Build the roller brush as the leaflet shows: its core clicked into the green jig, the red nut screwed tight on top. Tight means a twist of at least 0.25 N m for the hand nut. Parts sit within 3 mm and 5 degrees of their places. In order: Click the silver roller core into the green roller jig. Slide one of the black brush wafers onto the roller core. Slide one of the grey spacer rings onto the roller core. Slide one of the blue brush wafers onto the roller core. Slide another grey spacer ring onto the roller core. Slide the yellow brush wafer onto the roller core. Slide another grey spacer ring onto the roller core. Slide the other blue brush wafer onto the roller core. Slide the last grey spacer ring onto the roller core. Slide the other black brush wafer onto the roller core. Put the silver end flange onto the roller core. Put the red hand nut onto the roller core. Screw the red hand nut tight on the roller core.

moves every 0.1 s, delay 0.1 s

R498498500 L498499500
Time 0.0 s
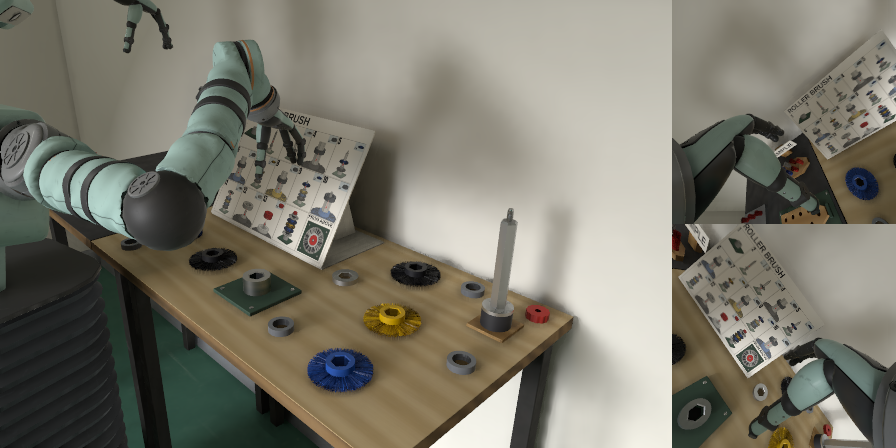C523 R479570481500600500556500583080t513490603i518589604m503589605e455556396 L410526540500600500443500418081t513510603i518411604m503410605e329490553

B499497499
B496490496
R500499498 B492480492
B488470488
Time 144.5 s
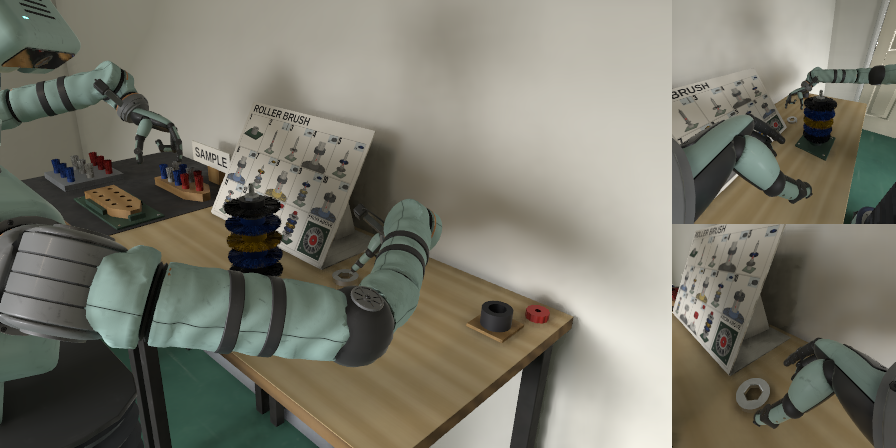C523 R518618487443577529545500589047t513499605i512580606m505537562e509586383 L417576515510577436401500484042t512498604i512424606m505463562e320560520

R485518507
R484519507
R486516506
R489511504
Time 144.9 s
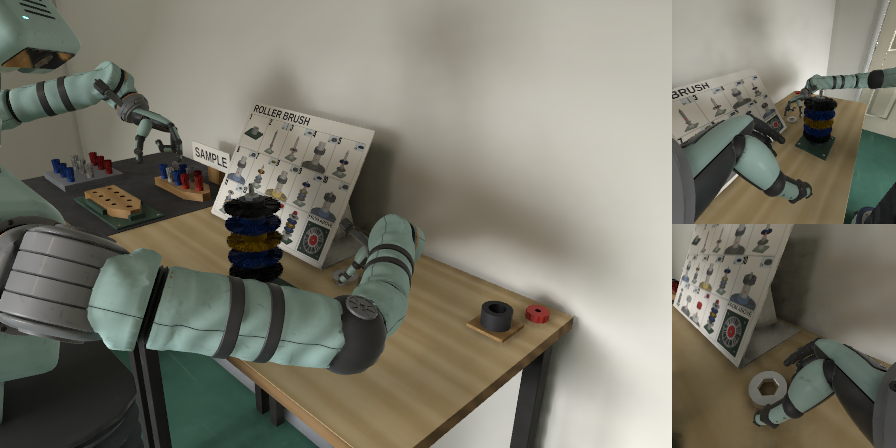C523 R512626490443577529545500589047t513499605i512580606m505537562e507591385 L417576515510577436401500484042t512498604i512424606m505463562e320560520

R493506501
R497502500
hold
hold
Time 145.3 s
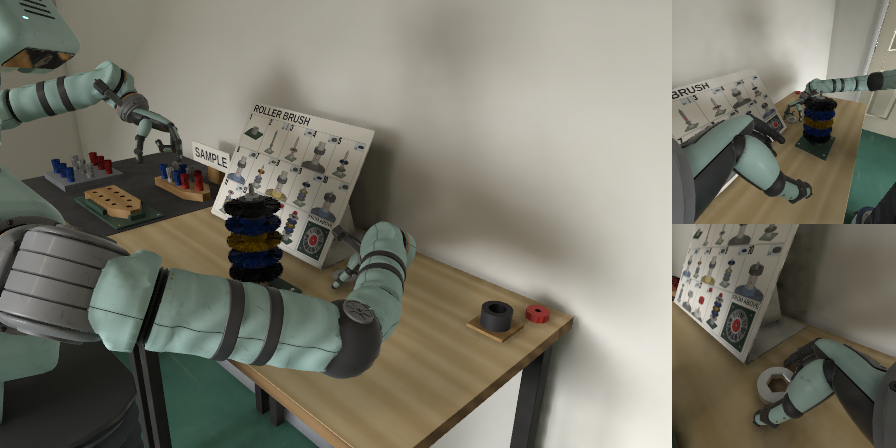C523 R509629492443577529545500589047t513499605i512580606m505537562e506593386 L417576515510577436401500484042t512498604i512424606m505463562e320560520

R499498498t500503500i501498500
R498498498t500509501i501492501m501500498
Rt500515501i501485501m501500497
Rt500516500i500485500
Rt500513499i500489499m500500497
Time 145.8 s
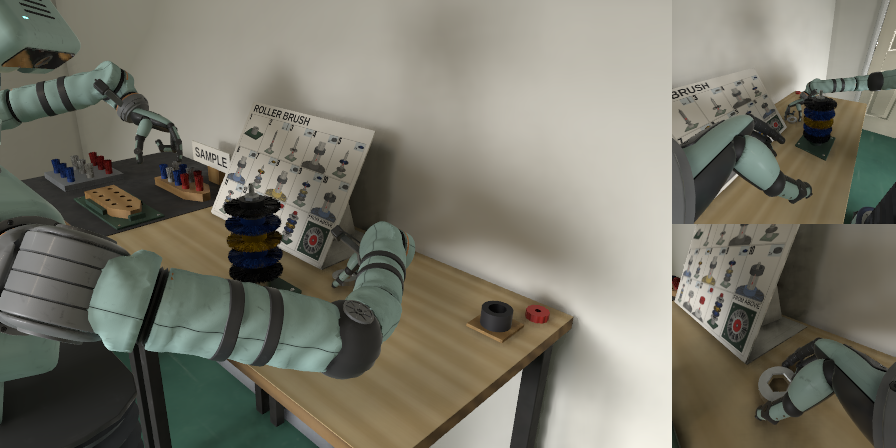C523 R509629491443577529546500589036t514506606i513572607m505537560e506593386 L417576515510577436401500484042t512498604i512424606m505463562e320560520

Rt500511499i501490499
Rt500512498i501488498m500500497
Rt500513498i501487498
Rt500515497i501485497m500500498
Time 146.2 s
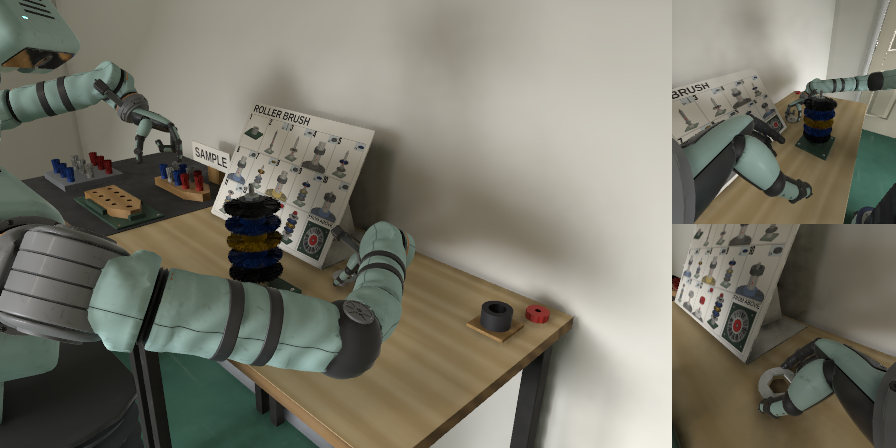C523 R509629491443577529545500589030t514510605i513568606m506537557e506593386 L417576515510577436401500484042t512498604i512424606m505463562e320560520

Rt500518497i501483497m500500498
hold
Rm500500498
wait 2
R500495499
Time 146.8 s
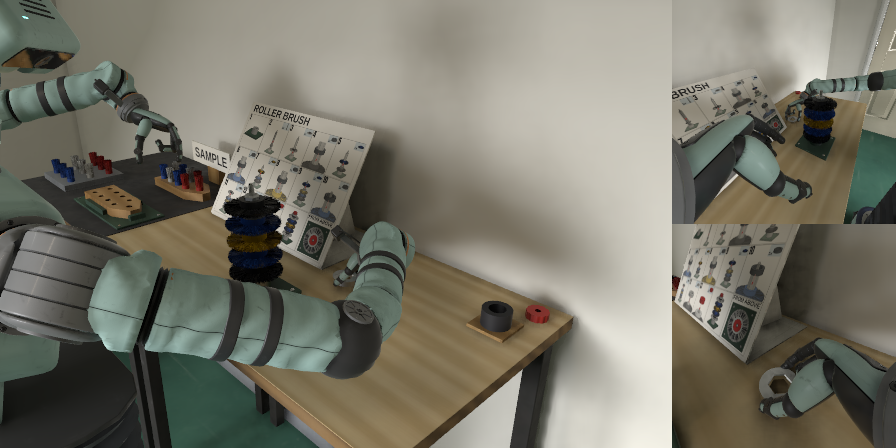C523 R509629491443577529545500589029t513510605i513568606m506537553e506593386 L417576515510577436401500484042t512498604i512424606m505463562e320560520

R499491498
R498484498
R497477498500501500500
R493469496500503500500
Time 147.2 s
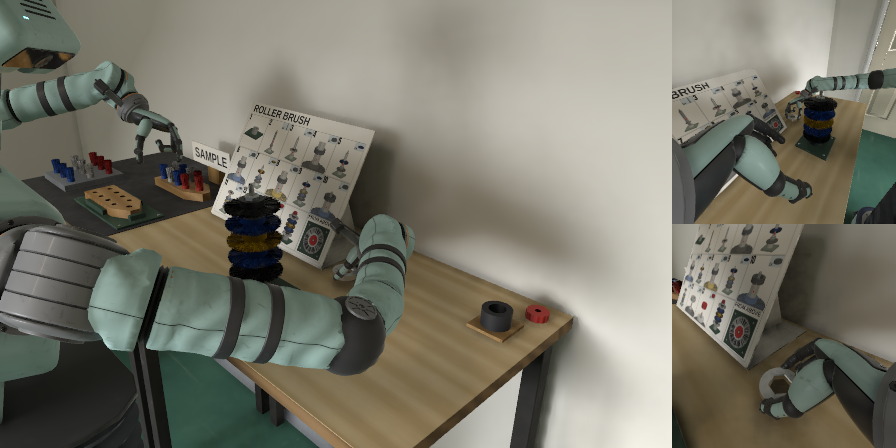C523 R508624491443577529546500589029t513510605i513568606m506537553e507591385 L417576515510577436401500484042t512498604i512424606m505463562e320560520

R489462495500504500500
R485457494500505500500
R483454493500506501500
R481454492500506501500
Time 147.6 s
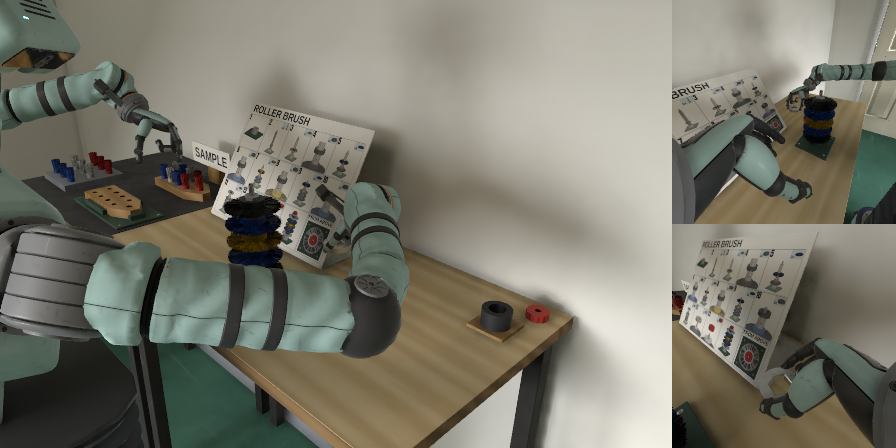C523 R503607489446577533552500585029t513510605i513568606m506537553e510582381 L417576515510576436401500484042t512498604i512424606m505463562e320560520

R480454492500507500500
R478454492500507500500
R476456491500506501500
R474459490500506501500
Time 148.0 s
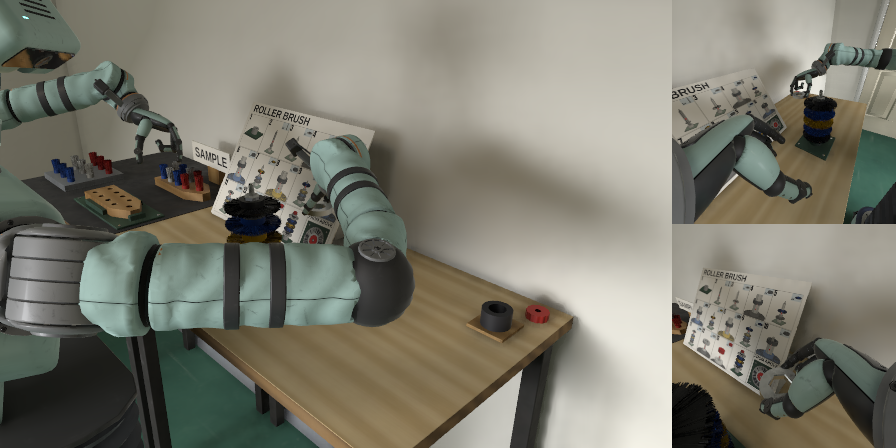C523 R494588486449577539561500579029t513510605i513568606m506537553e513569378 L417576515510576436401500484042t512498604i512424606m505463562e320560520

R472463489500506500500
R471471489500505500500
R470479489500503500500
R471488489500502500500
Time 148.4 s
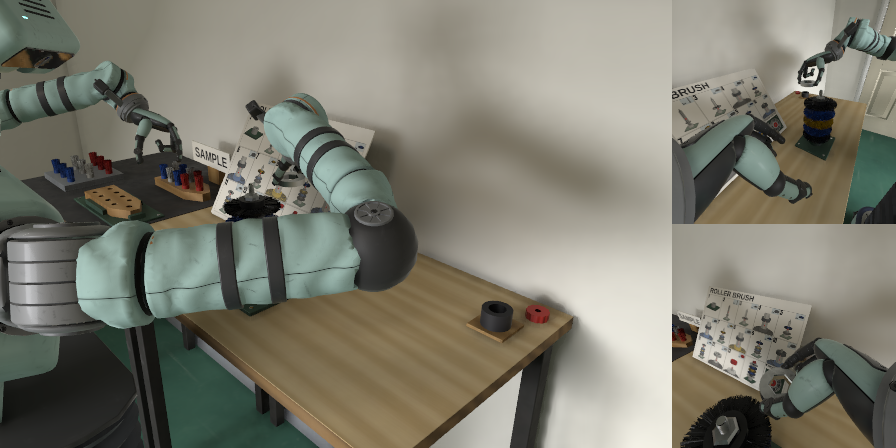C523 R482574482453577544568500573029t513510605i513568606m506537553e513559377 L417576515510577436401500484042t512498604i512424606m505463562e320560520

R471496489t502518497m500501499
R474499490
R478500492
R485500494
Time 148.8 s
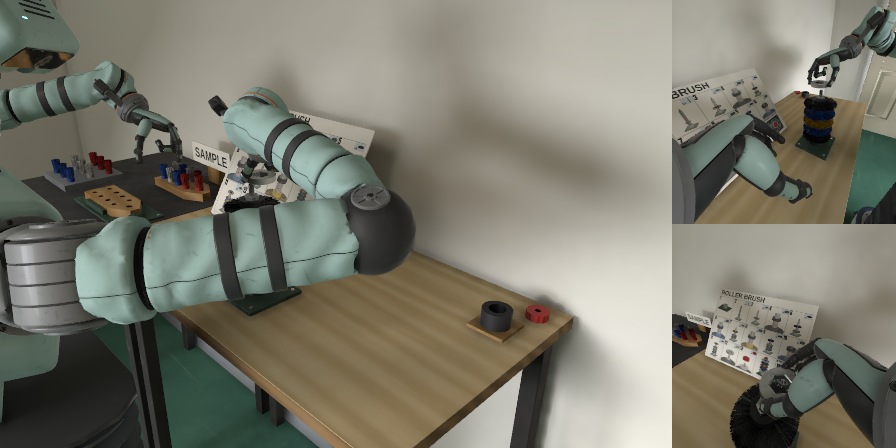C523 R470572478454577545569499572029t513511605i513568606m506538552e513555379 L417576515510577436401500484042t512498604i512424606m505463562e320560520

R491499496
R495499497
hold
hold
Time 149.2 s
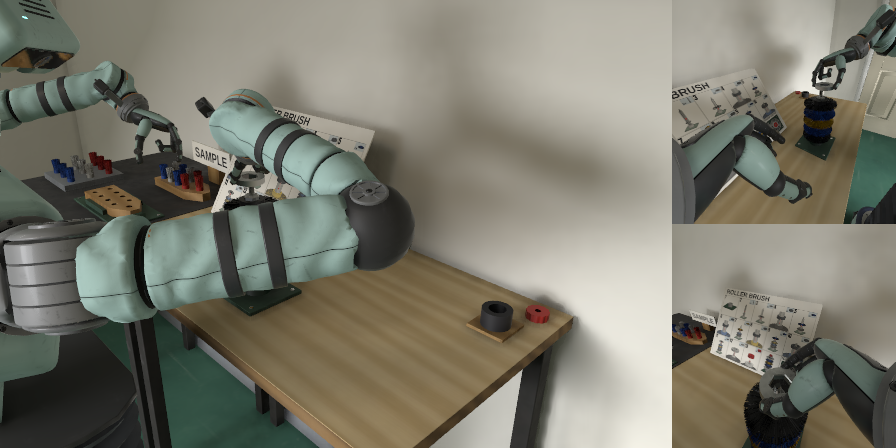C523 R467573477454577544569500573029t513511605i513568606m506538552e512554380 L417576515510577436401500484042t512498604i512424606m505463562e320560520

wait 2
R499499499
R499500500
R500502501500501500500
R500503502500502500500
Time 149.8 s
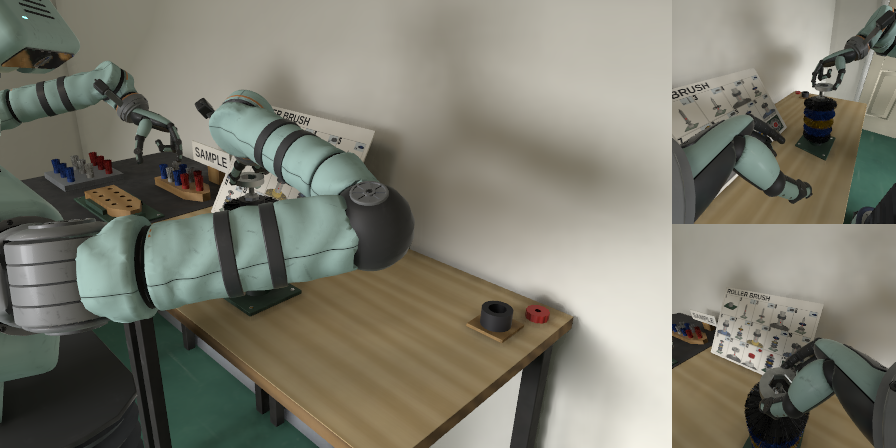C523 R466573477454577544569500573029t513511605i513568606m506538552e512554380 L417576515510577436401500484042t512498604i512424606m505463562e320560520

R500502502
R500502501500501500500
R500503500
R500503499
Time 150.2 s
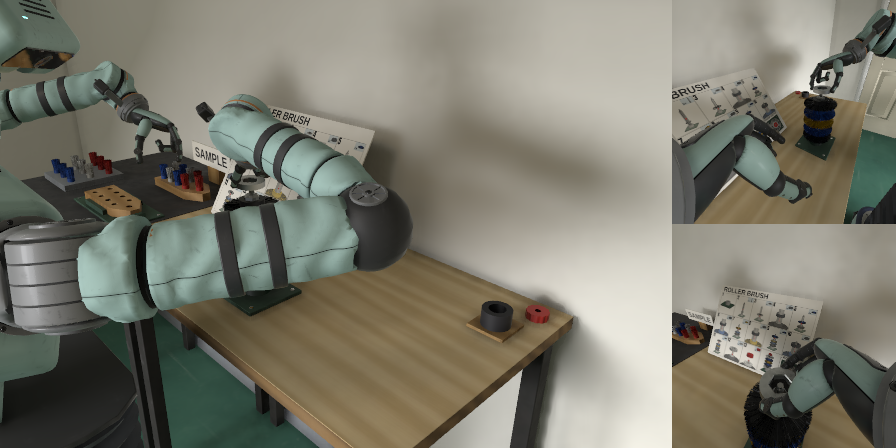C523 R467575479454577545570500571029t513511605i513568606m506538552e512555382 L417576515510577436401500484042t512498604i512424606m505463562e320560520

R500504499
R500504499
R500504499
R499504498
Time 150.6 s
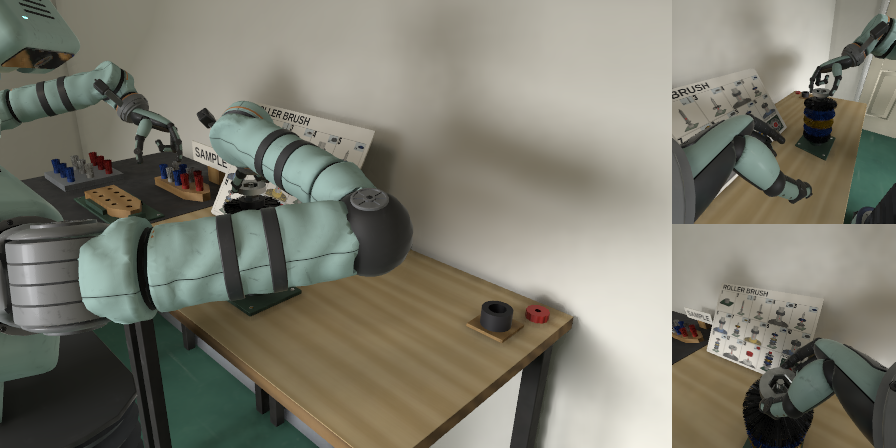C523 R467577479454577545570500571029t513511605i513568606m506538552e512557382 L417576515510577436401500484042t512498604i512424606m505463562e320560520

R499504498
R500504499
R500503499
R500503498
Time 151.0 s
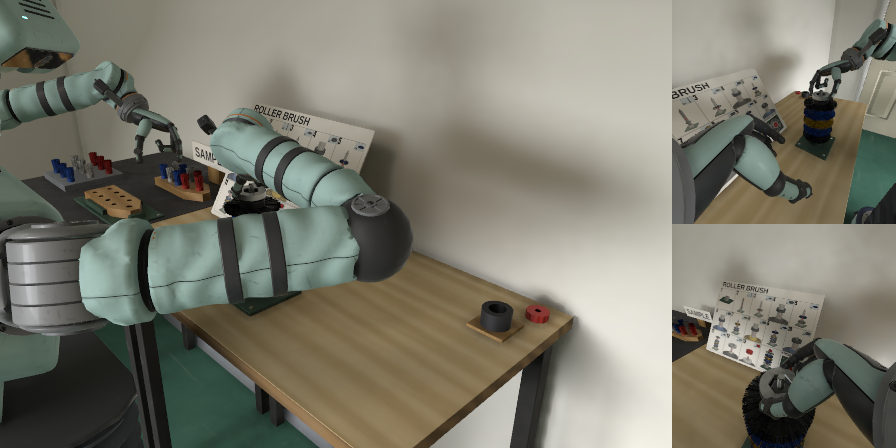C523 R467580479454577545570500571029t513511605i513568606m506538552e513558382 L417576515510577436401500484042t512498604i512424606m505463562e320560520

hold
hold
R499499499
hold
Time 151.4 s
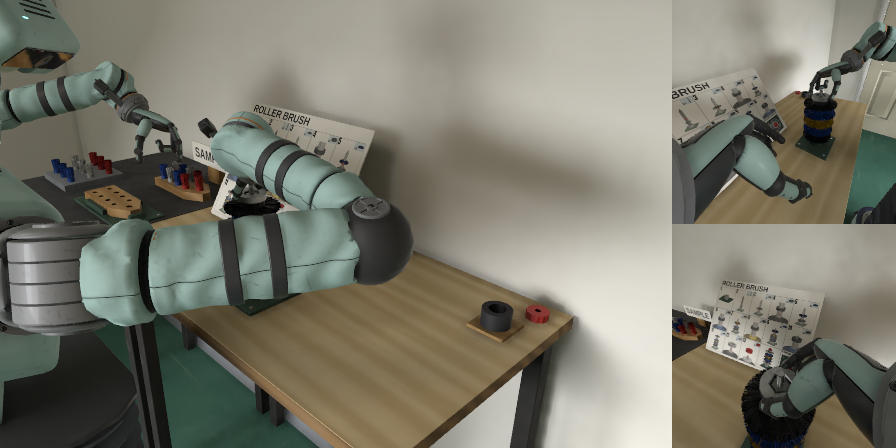C523 R467581479454577545570500571029t513511605i513568605m506538552e513559382 L417576515510577436401500484042t512498604i512424606m505463562e320560520

hold
R500499498t501508499i500491499
Rt499500500i500499500
Rt500499500i500501500
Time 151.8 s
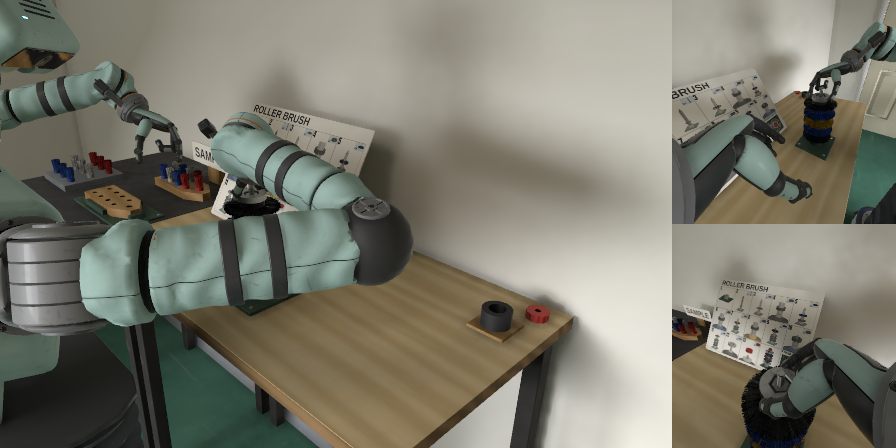C523 R467581479454577545570500571030t514510604i513569605m506538552e513559382 L417576515510577436401500484042t512498604i512424606m505463562e320560520

Rt500499500i500501500
R503497495t500498500i500502500
R507494491t500497500i500502500
R514492486500501500500t500491500i500508500m500499504
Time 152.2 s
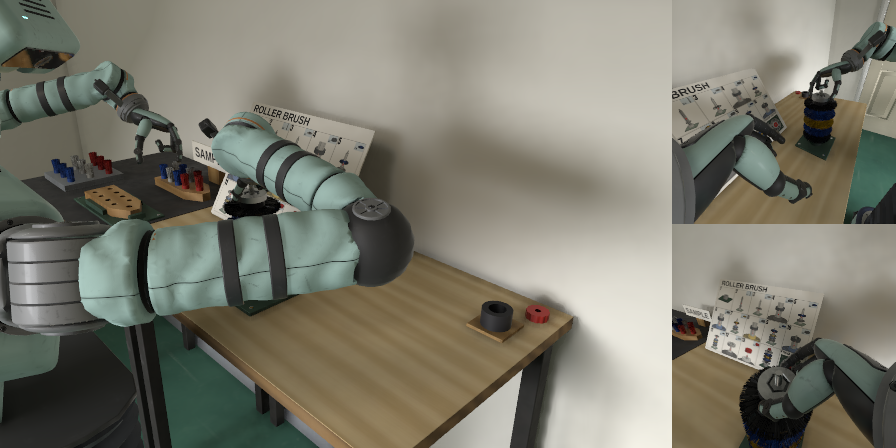C523 R468581478454577545570500571034t513508605i513572605m506538552e513559381 L417576515510576436401500484042t512498604i512424606m505463562e320560520

R521491481500502500500t500496500i500504500m500499506
R528494479500504500500t500493500i500507500m500499506
R535499479500506500500t500497500i500503500m500500505
R541505483499509500500m500500504
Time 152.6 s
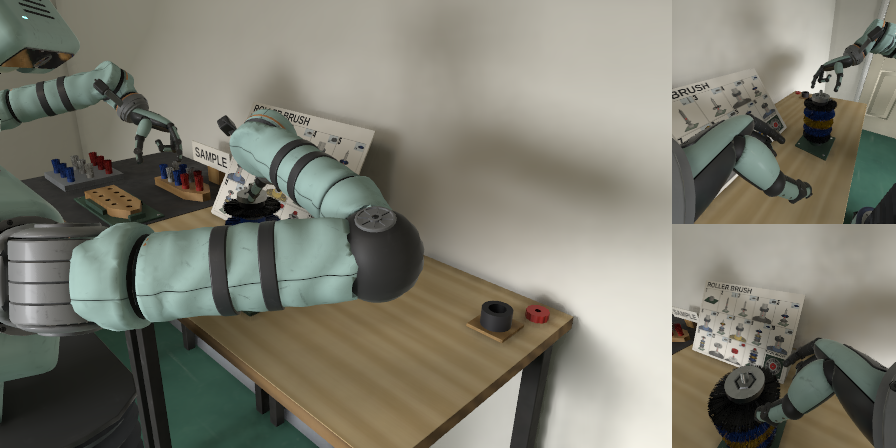C523 R478578470457577547574500568044t513501605i513579606m506537558e514557369 L417576515510577436401500484042t512498604i512424606m505463562e320560520

R544510486499512500500t499500500i500499500m500500503
R545513488499514500500t499504500i500497500
R546515489499514499500t500501500i500499500
R547516490499514499500t500503500i500498500e498502489
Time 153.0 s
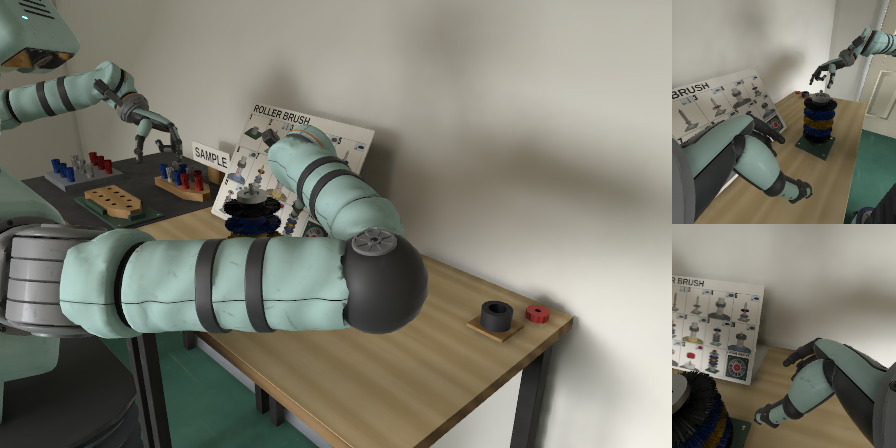C523 R499584465465577553585501553043t512501605i513578606m506537562e513558358 L417576515510577436401500484042t512498604i512424606m505463562e320560520

R546515489499515499500t500506500i500494500m500500498
R546515489499515499500t500501500i500499500m499500500
R546516490498515500500m500500501
R546516490498515500500t500497500
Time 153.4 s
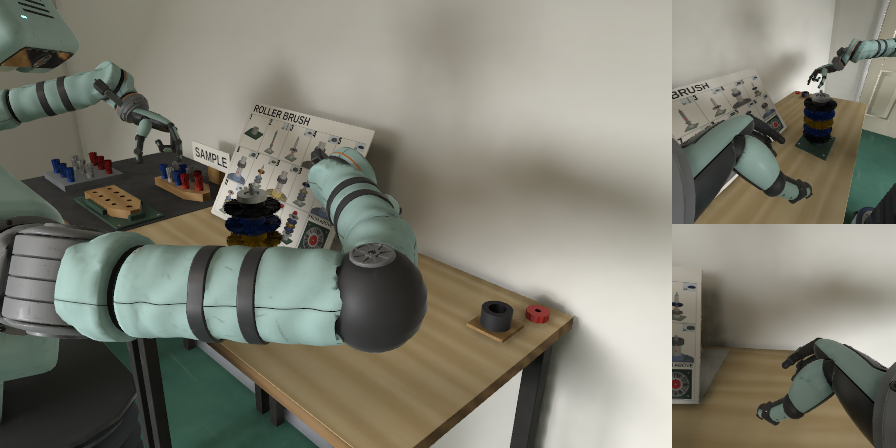C523 R520591461478578558594502533039t513504605i513575606m505537561e512559353 L417576515510577437401500484042t512498604i512424606m505463562e320560520

R546515490499515499500t500499500
R546515490499515499500
R546515490499515499500i500499500
R546515490499515499500t500503500i500497500m500500499
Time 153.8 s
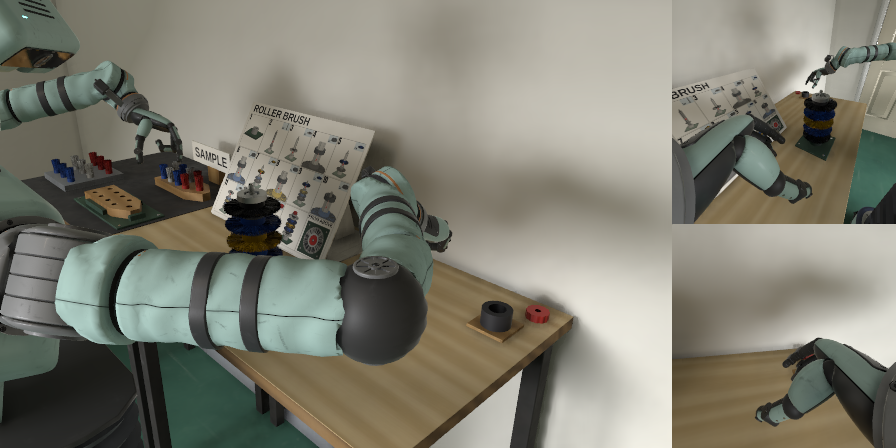C523 R542599457491580560599502512041t513503605i513576606m506537562e512562353 L417576515510577437401500484042t512498604i512424606m505463562e320560520

R546515491499515499500t500501500i500499500m499500500
R546515491499515499500t500503500i500498500
R546515491499515499500t500507500i500493500m500500498
R546515491499515498500t500501500i500499500m501500500
